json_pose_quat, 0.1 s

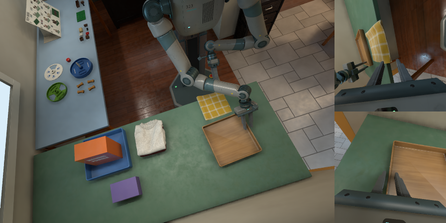R 679 145 35, 57 5 -82, 10 -100 1, 32. L 299 71 31, 78 -4 -62, -62 3 -78, 44. Base. Camera 949 -268 1244, -40 -5 -91, 24 96 -16
{"right": {"position": [0.679, 0.145, 0.035], "rotation": [0.012, -0.952, -0.047, -0.301], "gripper": 0.032}, "left": {"position": [0.299, 0.071, 0.031], "rotation": [0.298, -0.622, 0.652, -0.314], "gripper": 0.044}, "base": [0.000, 0.000, 0.000]}

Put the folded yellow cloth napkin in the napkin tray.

{"right": {"position": [0.671, 0.145, 0.059], "rotation": [0.011, -0.952, -0.047, -0.301], "gripper": 0.037}, "left": {"position": [0.300, 0.071, 0.031], "rotation": [0.300, -0.622, 0.650, -0.317]}}
